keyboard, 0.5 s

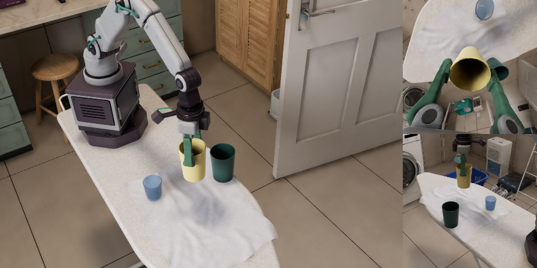R -54 780 862, 0 100 0, 24 0 97, 71. Camera 1874, -3 64 76, 100 4 0

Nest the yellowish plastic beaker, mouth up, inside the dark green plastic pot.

> d50 w77 x11
